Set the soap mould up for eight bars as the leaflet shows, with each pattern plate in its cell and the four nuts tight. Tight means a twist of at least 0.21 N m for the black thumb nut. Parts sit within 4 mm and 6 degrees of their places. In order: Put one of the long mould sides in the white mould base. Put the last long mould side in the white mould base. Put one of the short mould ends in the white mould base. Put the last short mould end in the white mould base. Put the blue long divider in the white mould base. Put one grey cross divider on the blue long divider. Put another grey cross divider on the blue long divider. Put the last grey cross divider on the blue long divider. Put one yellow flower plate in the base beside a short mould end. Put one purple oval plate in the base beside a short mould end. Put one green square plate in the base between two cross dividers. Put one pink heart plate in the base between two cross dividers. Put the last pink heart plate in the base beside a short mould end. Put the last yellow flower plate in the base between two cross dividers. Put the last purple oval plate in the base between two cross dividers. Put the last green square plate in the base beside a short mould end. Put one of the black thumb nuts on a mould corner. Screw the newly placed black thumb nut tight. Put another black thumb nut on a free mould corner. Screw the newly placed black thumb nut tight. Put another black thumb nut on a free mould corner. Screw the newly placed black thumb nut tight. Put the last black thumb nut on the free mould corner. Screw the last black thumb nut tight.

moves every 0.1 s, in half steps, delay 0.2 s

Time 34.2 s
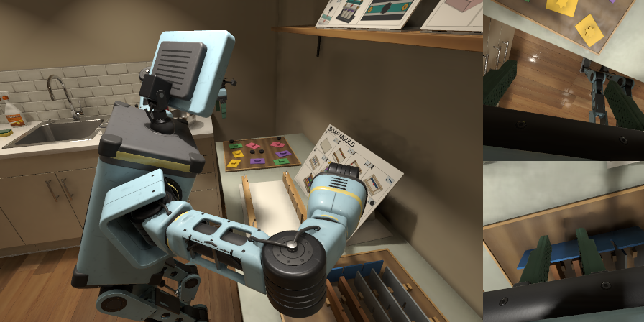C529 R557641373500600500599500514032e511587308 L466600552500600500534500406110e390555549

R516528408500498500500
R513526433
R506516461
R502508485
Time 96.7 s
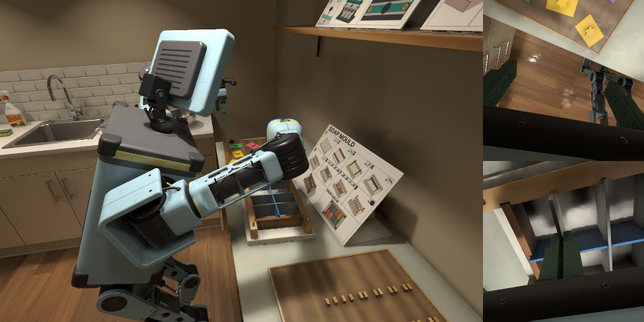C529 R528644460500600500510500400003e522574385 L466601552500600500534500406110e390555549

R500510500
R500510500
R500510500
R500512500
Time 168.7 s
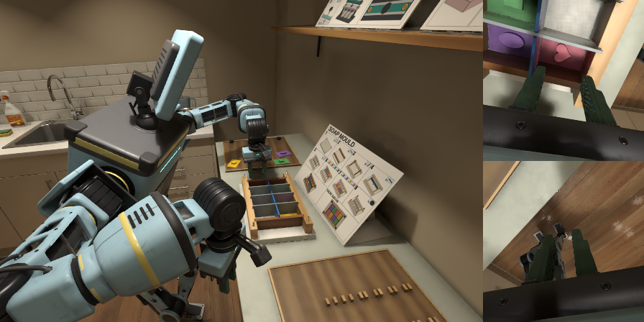C529 R485621333500600500462500407022e420577294 L506640475501600501403501474045e483587549

L456508607501446502500
L456506607501446502500
L457506609500446500500
L457508609500446500500
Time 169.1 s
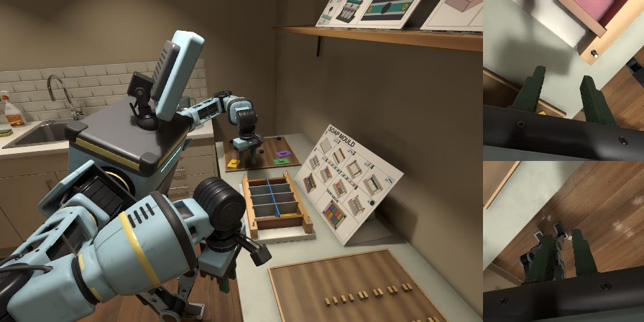C529 R485621333500600500462500407022e420577294 L497641496500600500419501441045e462591568

L457514606501448502500
L460522602501452502500
L463538596501460502500
L467550584502470499500e395522513
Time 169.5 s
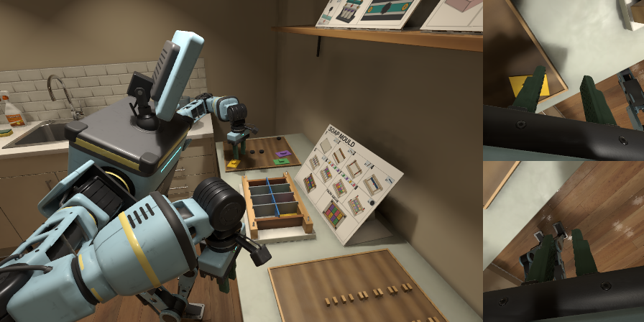C529 R485621333500600500462500407022e420577294 L487644520500600500449500414045e434597579

L475546562502480499500e425518504
L485534540500490500500e454510502
L494518518500496500500e481502500
L499506506
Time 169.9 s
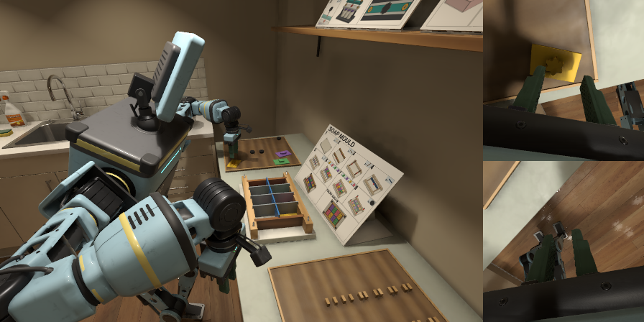C529 R485621333500600500462500407022e420578294 L480653536500600500467500405045e417600581

hold
hold
L500524500
L500548500
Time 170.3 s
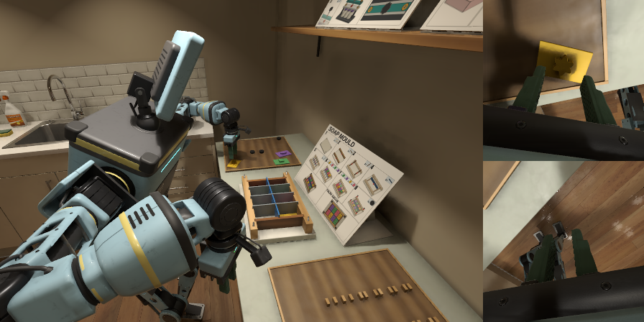C529 R485621333500600500462500407022e420577294 L480655538500600500468500405045e416600581

L500550500
L500538500
L499520498
hold
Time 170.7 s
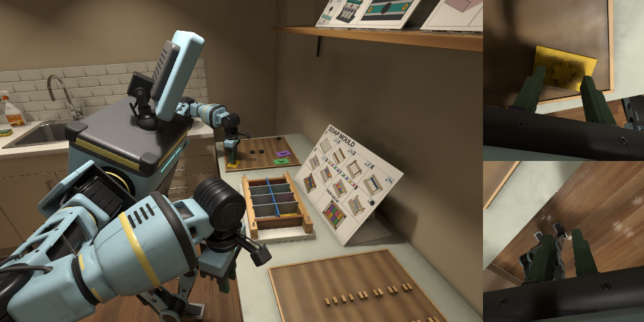C529 R485621333500600500462500407022e420577294 L480664538500600500468500405045e417600581

L500500500
hold
L500500500500500500460
L500500500500500500460
L500500500500500500460
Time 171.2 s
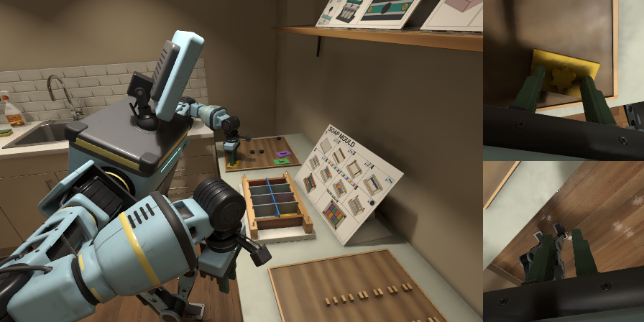C529 R485621333500600500462500407022e420577294 L480665538500600500468500405042e417599581

L500500500500500500472
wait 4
L500498500
L502486499
L502470496500502500500
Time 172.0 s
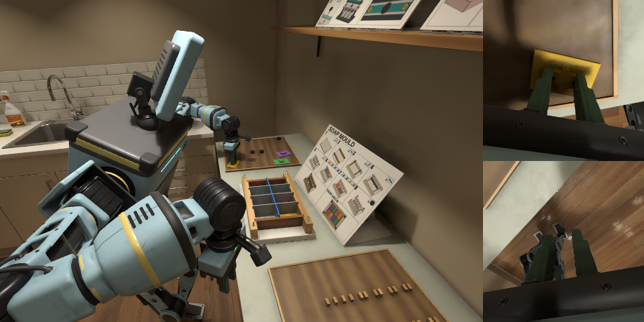C529 R485621333500600500462500407022e420577294 L480665538500600500468500405026e417599581

L503448486500504500500
L509430473500508500500e529502501
L519418451501516502500e560498498
L524418429501524502500
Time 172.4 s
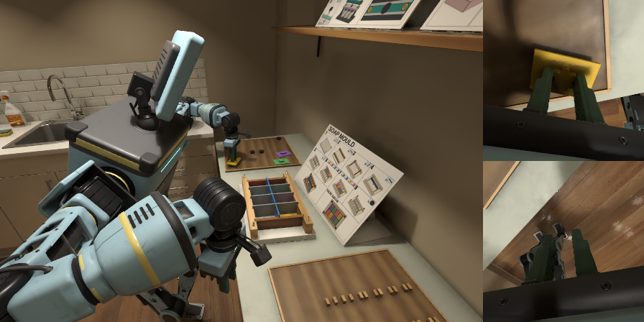C529 R485621333500600500462500407022e420577294 L480656535501600500466500406026e419599581

L532442407500532500500
L538468394498540501500
L538486387498544501500
L541496383500544500500e632466444
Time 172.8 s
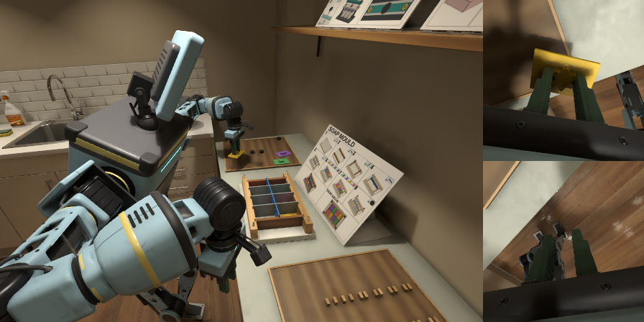C529 R485621333500600500462500407022e420577294 L488641515500600501444501417026e443594577

L539500384500546500500
L541498383497546499500
L541498383497546499500
L540500386499544498500
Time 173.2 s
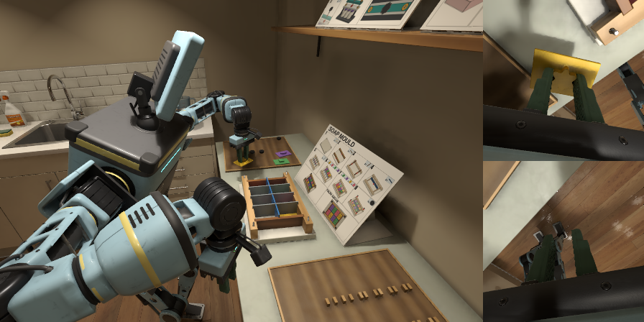C529 R485621333500600500462500407022e420577294 L497640490500600501419500441026e471588562

L540500386499544498500e582488397
L540500386499544498500e570486396
L537502397499540498500
L531506417499534498500
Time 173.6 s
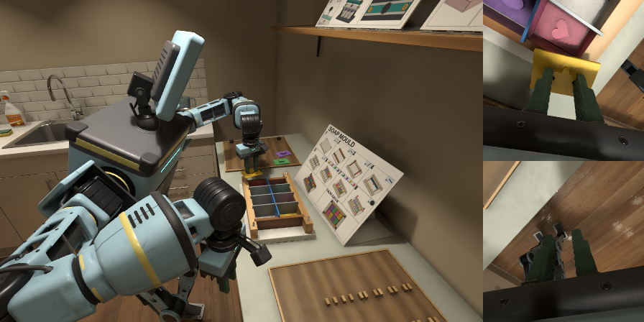C529 R485621333500600500462500407022e420577294 L505640468500600501405501468026e490585539

L520518448499522498500
L510526475500510500500
L505520492
hold
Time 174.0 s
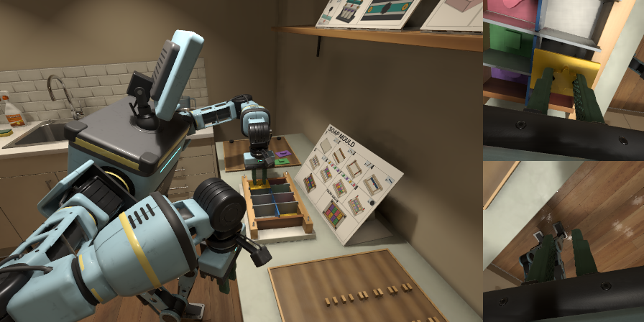C529 R485621333500600500462500407022e420577294 L510642452501600501401501489026e496587527

L501500502497500499500
hold
L501500502500500500500
hold
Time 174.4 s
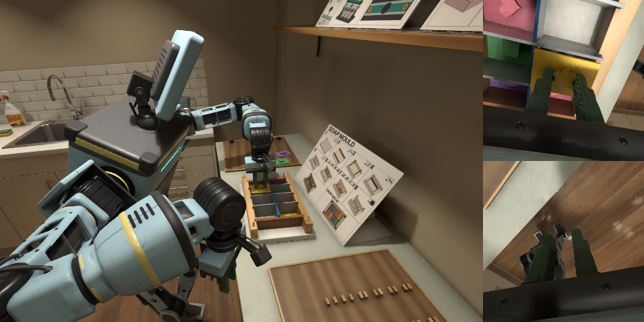C529 R485621333500600500462500407022e420577294 L511644451501600500401501490026e496588527

L500502500
L500504500
L498508501
L500508500
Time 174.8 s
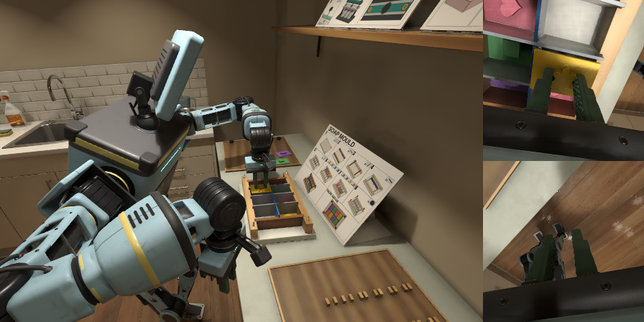C529 R485621333500600500462500407022e420577294 L511645452501600500401501490026e496588527

L500508500
L500508500
L500510500
L500510500
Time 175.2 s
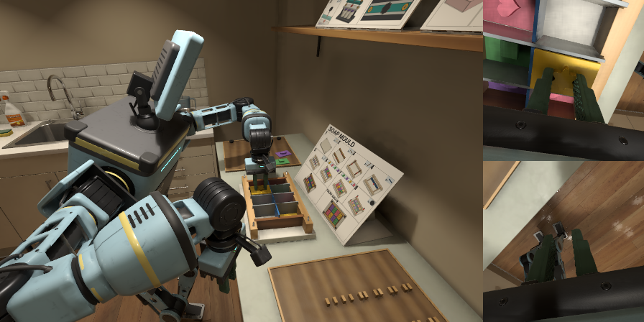C529 R485621333500600500462500407022e420577294 L511647452501600500401501490026e496589527

L500510500
L500510500
L500512500
L500512500
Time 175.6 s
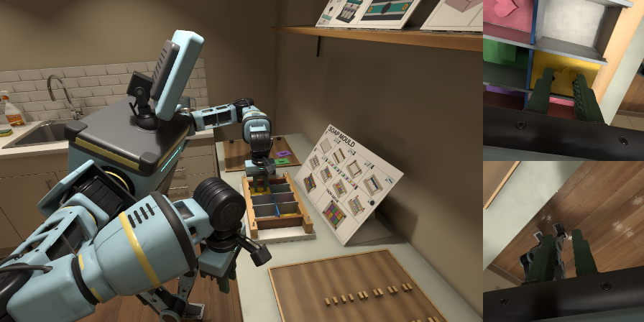C529 R485621333500600500462500407022e420577294 L511649452501600501401501490026e496590527

L500510500
L499510498
L499510498
L500510500
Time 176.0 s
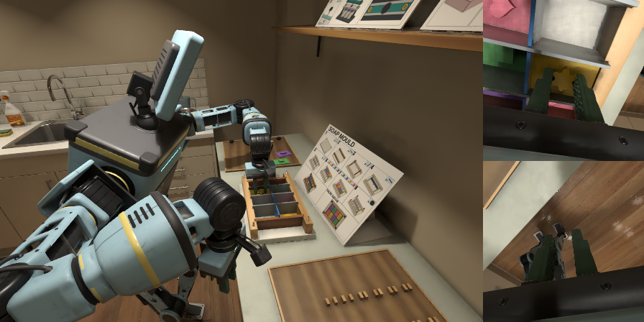C529 R485621333500600500462500407022e420577294 L511651452501600501401501490026e497592527

L500510500
L500510500
L500510500
L500510500e500498500
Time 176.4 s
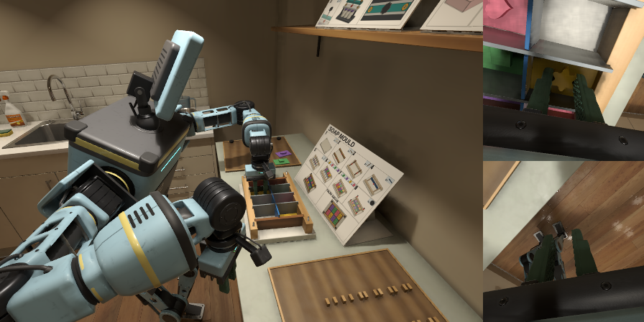C529 R485621333500600500462500407022e420577294 L511654451501600501401501490026e497593527

L500510500
L500510500
L500512500
L500510500
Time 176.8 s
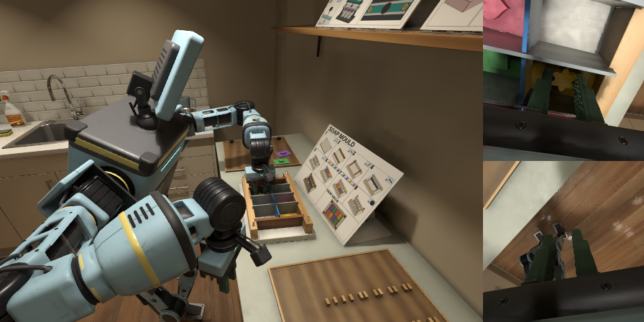C529 R485621333500600500462500407022e420577294 L511656451501600501401501490026e497593526

L500510500
L500510500
L500510500
L500510500
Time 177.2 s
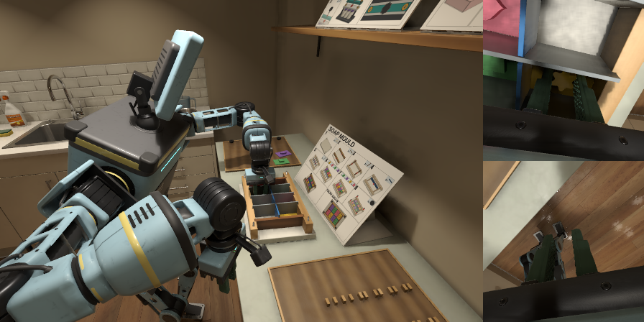C529 R485621333500600500462500407022e420577294 L511658451501600501401501490026e497595526

L500512500
L500510500
L500506500
L500500500
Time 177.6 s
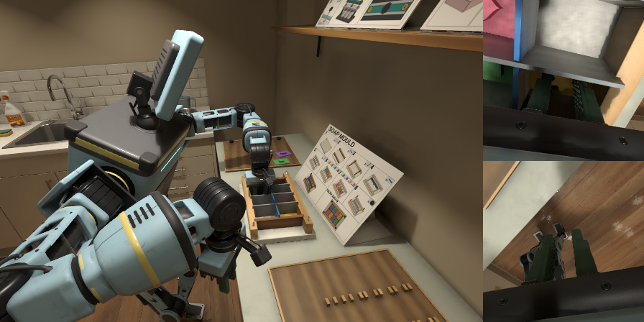C529 R485621333500600500462500407022e420577294 L511660451501600501401501490026e497596526

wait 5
L500500500500500500520
hold
hold
hold
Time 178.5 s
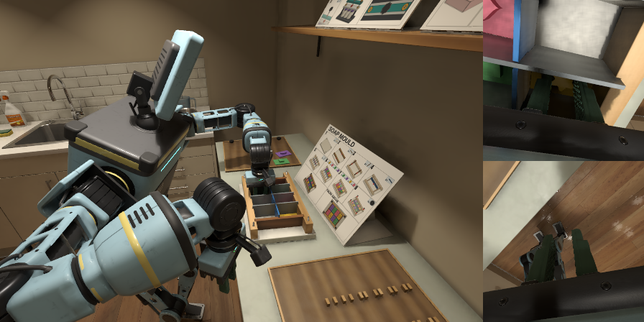C529 R485621333500600500462500407022e420577294 L511660451501600501401501490035e497596526

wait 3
L500498500
L500490500
L500468500
L501440502
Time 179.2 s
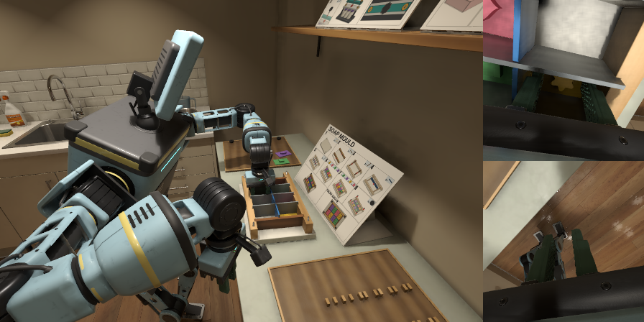C529 R485621333500600500462500407022e420577294 L511660451501600501401501490046e497596526

L503410508
L508400521500498500500
L523436561500496500500e475470551
L537478602500492500500e459490582
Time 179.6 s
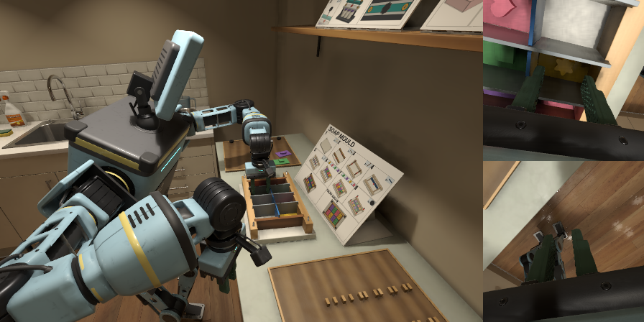C529 R485621333500600500462500407022e420577294 L511644453501600500401501490046e495588529

L544500621500490500500e451506589
L545504623500490500500e449510581
L544508621501492502500e450514571
L545504618502492499500e451510561
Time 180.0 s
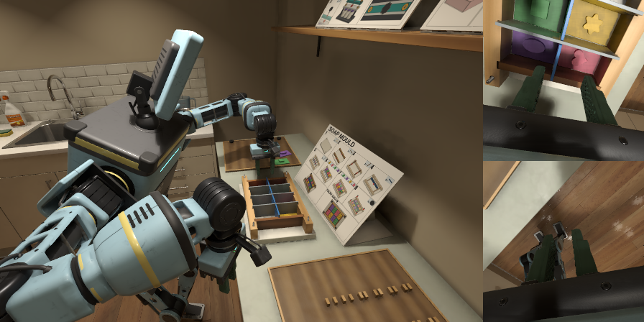C529 R485621333500600500462500407022e420577294 L520639478501600500402501483046e485588547

L543506619502490499500e453510553
L543504619500490500500e458506542
L544506621500490500500
L546504620502490499500
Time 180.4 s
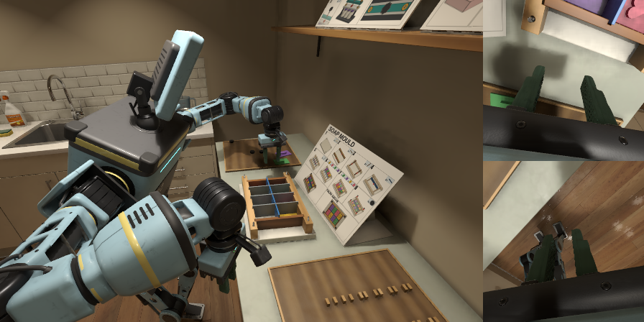C529 R485621333500600500462500407022e420577294 L528640501500600500403500477046e475590559

L543506619503490501500
L543506619500490500500
L545510618500492500500e493504507
L544518616502492499500
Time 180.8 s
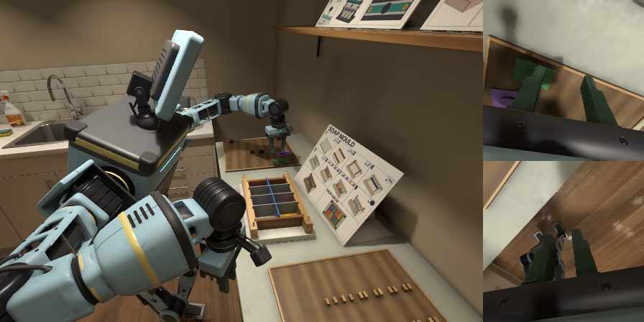C529 R485621333500600500462500407022e420577294 L537641528500600500405500470046e469592564

L540536607502492499500
L537550595502494499500
L527552570e516510488
L517540543502498499500
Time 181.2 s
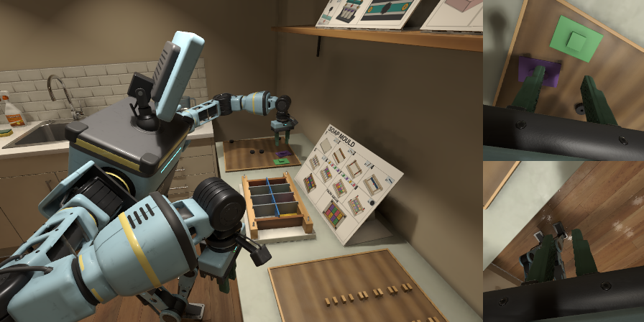C529 R485620333500600500462500407022e420578294 L547649555499600499407499464046e470595563

L509520518
hold
hold
hold
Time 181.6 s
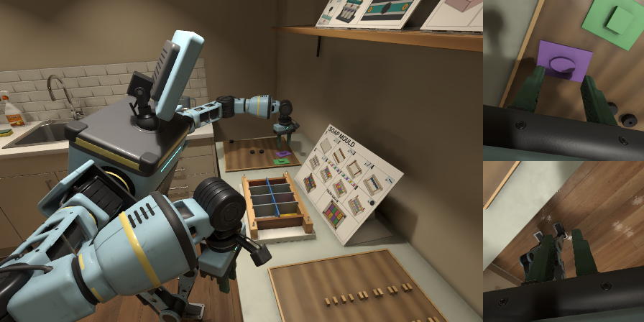C529 R485621333500600500462500407022e420577294 L549654561499600500407499463046e472596561

L502502499
L502516499
L502530499
L500536500
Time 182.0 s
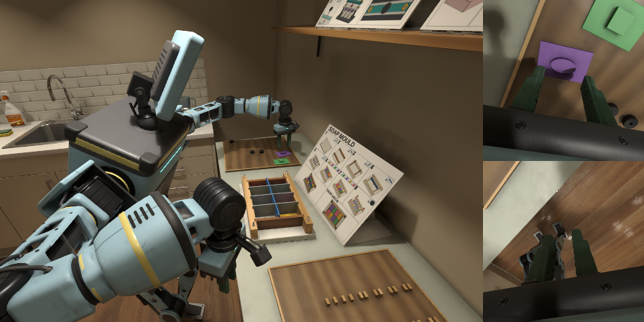C529 R485621333500600500462500407022e420577294 L549655561500600500407500463046e472596561

L500536500
L502530499
L501524497
L499514498
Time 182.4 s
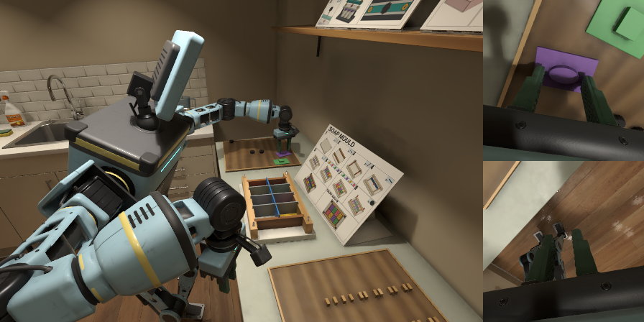C529 R485621333500600500462500407022e420577294 L549663561500600500407500463046e473599561

L498504501
hold
hold
L500500500500500500460
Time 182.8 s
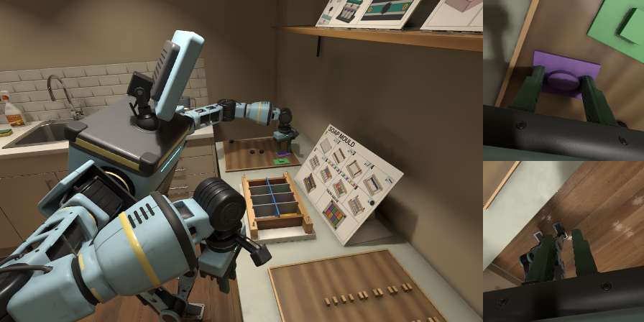C529 R485621333500600500462500407022e420577294 L549665561500600500407500463046e473600561

L500500500500500500460
L500500500500500500460
hold
hold
hold
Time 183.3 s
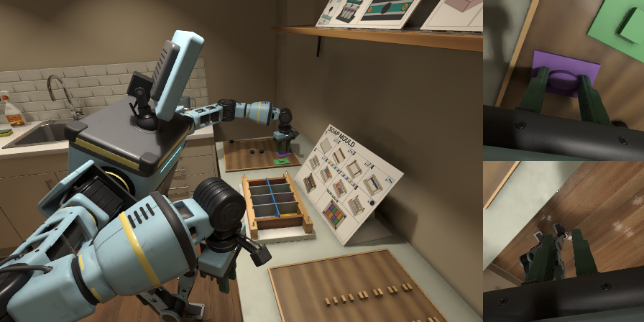C529 R485621333500600500462500407022e420577294 L549665561500600500407500463036e473600561

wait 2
L500498500
L499486498
L500470496
L497450483500502500500
L490432469
L484418447500502500500e489470509
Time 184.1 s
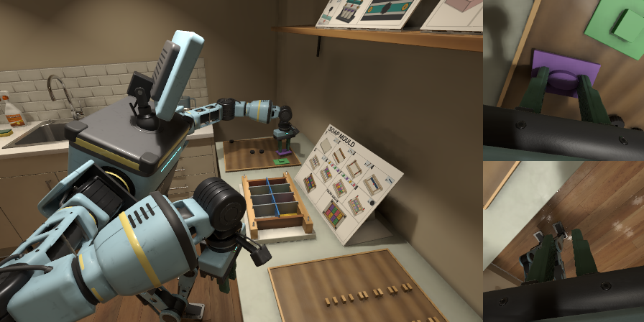C529 R485621333500600500462500407022e420577294 L549658559500600500407500463036e472598561

L478418427500504500500e490466506
L471438407500506500500
L467460393500506500500
L465482386498508501500
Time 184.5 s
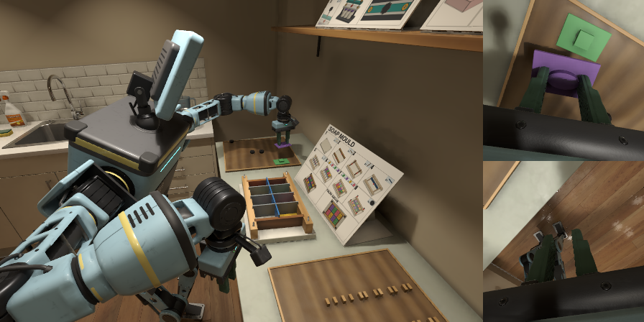C529 R485621333500600500462500407022e420577294 L543641541501600501406501467036e470591563

L464494384498508501500
L462500382499508503500e522494482
L464500381499508503500e532486471
L464500381498508501500
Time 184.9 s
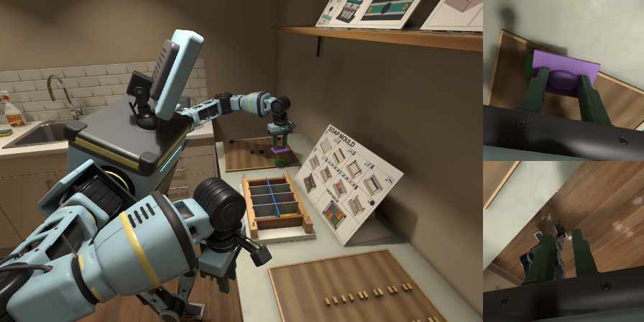C529 R485621333500600500462500407022e420577294 L537640519501600501404501472036e473591561

L464498381497508499500
L463504387500508500500
L465498386500508500500e545488447
L464498384498508501500
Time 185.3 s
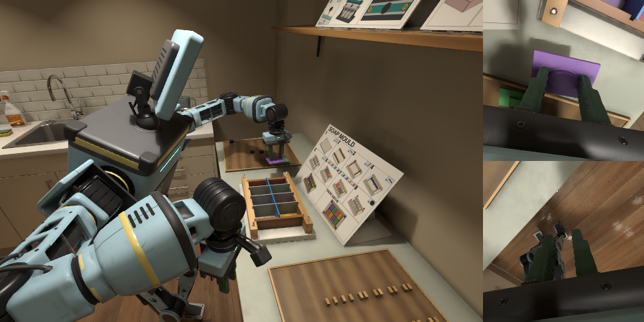C529 R485621333500600500462500407022e420577294 L529639493501600501403501477036e481589552

L464498384498508501500
L464500384500508500500
L465498383500508500500e543486417
L465500386498506501500
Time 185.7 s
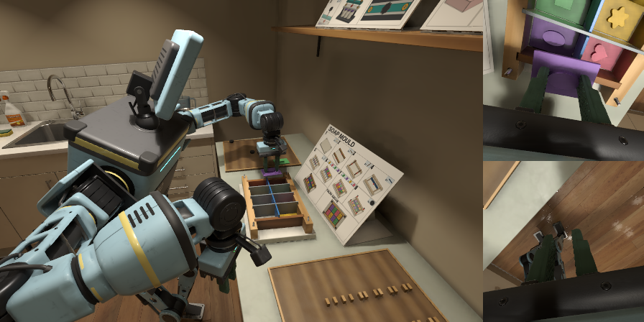C529 R485621333500600500462500407022e420577294 L520639464501600501401501484036e491587537

L465500390500506500500
L470504406500506500500
L477510425498506501500
L486522455
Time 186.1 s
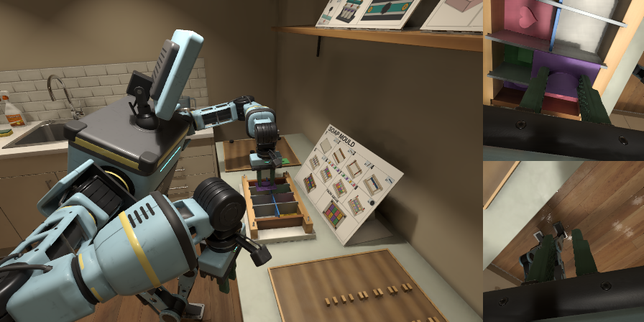C529 R485621333500600500462500407022e420577294 L514639443501600502401501488036e499586518

L496528482e504506483
L500520496e501500494
Le500502500
hold
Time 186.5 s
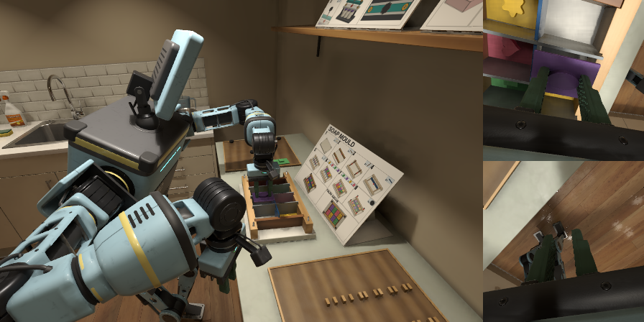C529 R485621333500600500462500407022e420577294 L513644437501600501401501489036e500587512

hold
hold
L500502500
L500506500500502500500
